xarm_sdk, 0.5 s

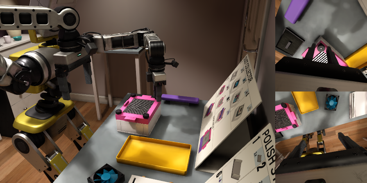R 282 -192 1064, 0 0 -100, 0 -100 0, 110. L 437 129 899, 0 -1 -100, 52 -86 1, 37. Base. Camera 710 -734 1351, -35 83 -43, 93 36 -6
right.set_servo_cartesian([282.1, -191.8, 1064.3, -179.9, 0.0, 0.0])
right.set_gripper_position(850)
left.set_servo_cartesian([436.9, 129.1, 898.8, 179.5, 0.2, 31.1])
left.set_gripper_position(288)
base.move(0.0, 0.0, 0.0)

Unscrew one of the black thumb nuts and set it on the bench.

right.set_servo_cartesian([282.0, -191.8, 1064.3, -179.9, 0.0, 0.0])
left.set_servo_cartesian([437.3, 129.7, 898.9, 179.8, -0.2, -4.3])
base.move(-0.1, 0.0, 0.0)
